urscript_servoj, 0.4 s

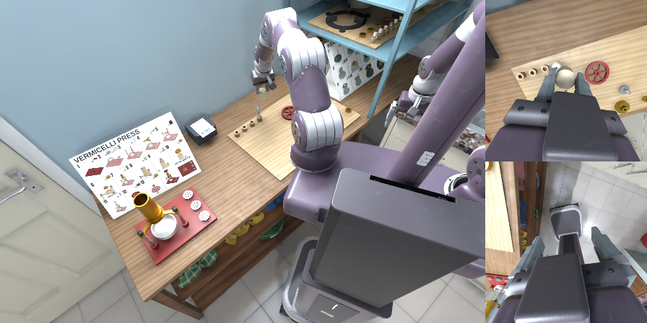R joints -24 18 28 107 0 26 24, 371 -50 264, 0 0 -100, 0 -100 0, 94. L joints 38 47 28 65 0 22 -1, 494 530 200, 25 19 -95, 61 -79 0, 39. Torso joints 857. Base. Camera -397 117 948, 51 34 -79, 42 -90 -12
servoj([-0.4202, 0.3168, 0.4950, 1.8746, -0.0009, 0.4570, 0.4210]) # right
rq_move(0) # right
servoj([0.6671, 0.8159, 0.4858, 1.1367, 0.0042, 0.3836, -0.0133]) # left
rq_move(150) # left
set_torso([0.857])
set_base([0.000, 0.000, 0.0000])

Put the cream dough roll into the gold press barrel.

servoj([-0.4196, 0.3169, 0.4952, 1.8744, -0.0009, 0.4557, 0.4204]) # right
servoj([0.8177, 0.5599, 0.5929, 1.3915, 0.0010, 0.2893, -0.0051]) # left
rq_move(178) # left
set_base([0.000, 0.000, -0.0002])
